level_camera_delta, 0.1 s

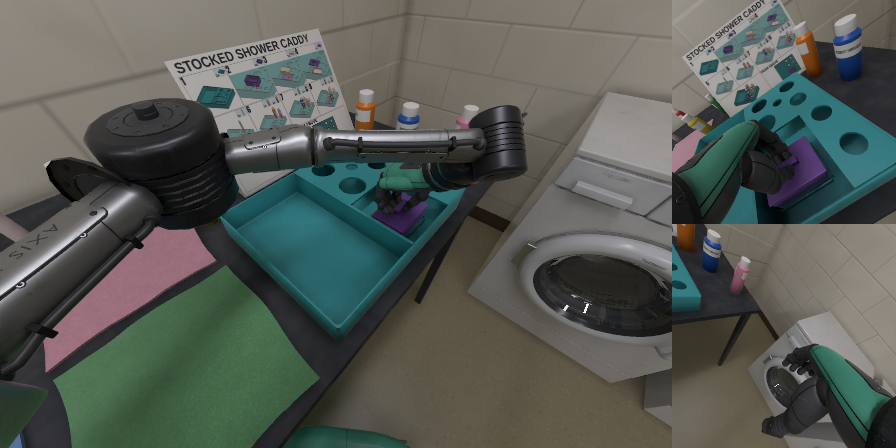R 489 198 178, 0 100 0, 27 0 96, 82, tips 15 -2 124, 21 95 125, 3 95 125, -13 95 121, -27 96 106. L 124 327 354, 6 99 13, 68 5 -73, 6, tips 16 -38 123, 21 -59 125, 4 -58 125, -13 -54 121, -28 -55 109. Base. Head 6 34. Camera 391, -2 73 68, 100 2 0

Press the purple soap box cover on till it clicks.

R500500500500500500501t500500500i500501500m500499500r500500500l500500500 L500501499500500500494t503472487i499516493m501509495r500503499 B500500500
